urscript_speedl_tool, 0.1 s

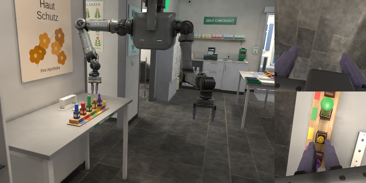R -319 431 1674, 1 96 -27, -100 0 -2, 20. L 400 448 1217, 0 100 0, -96 0 29, 94. Base. Camera 1473, 1 24 97, 100 -3 0

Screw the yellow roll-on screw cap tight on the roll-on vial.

speedl(in_tool([0.048, -0.006, -0.154, 0.00, 0.00, 0.00]), a=5) # right
rq_move(199) # right
speedl(in_tool([0.000, 0.000, 0.000, 0.00, 0.00, 0.00]), a=5) # left
rq_move(0) # left
set_base([0.000, 0.000, 0.00])
